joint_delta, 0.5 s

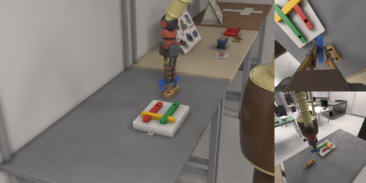R joints 20 31 32 85 -1 31 -77, 588 -201 143, 0 -1 -100, 85 -53 1, 21. Torso joints 419. Base. Camera 36 1302 811, 39 -82 -42, -91 -42 -3

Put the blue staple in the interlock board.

R444470521542512474738479 B500500500
